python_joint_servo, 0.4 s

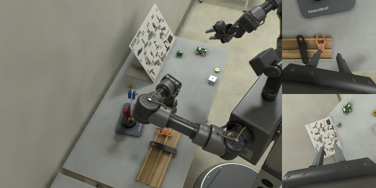R joints 148 42 -125 141 -69 -19 92, 516 -301 342, 76 -6 -64, -65 -3 -76, 32. L joints 106 22 -111 116 -71 7 5, 464 154 106, 0 0 -100, 4 -100 0, 50. Torso joints 690. Base. Camera -137 1036 1657, 41 -47 -78, -78 -63 -3
right.servo_j([2.574, 0.729, -2.181, 2.459, -1.207, -0.327, 1.614])
right.gripper.move(0.032)
left.servo_j([1.854, 0.386, -1.932, 2.030, -1.232, 0.118, 0.092])
left.gripper.move(0.050)
torso.move(0.690)
base.move(0.000, 0.000, 0.000)

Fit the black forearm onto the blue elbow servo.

right.servo_j([2.564, 0.734, -2.181, 2.448, -1.203, -0.331, 1.600])
left.servo_j([1.853, 0.382, -1.933, 2.024, -1.233, 0.121, 0.090])
base.move(-0.048, -0.003, 0.156)
